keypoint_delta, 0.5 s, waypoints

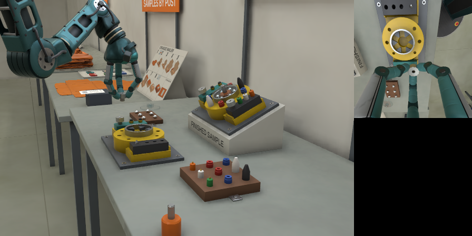R -162 236 1127, 0 100 2, -98 -1 19, 19, tips 0 -17 152, 16 9 152, -14 8 152. Base. Camera 400, 0 27 96, 100 0 0

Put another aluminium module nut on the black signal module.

R547534390485500505514500484t501512494i481488488m519493489 B500500500
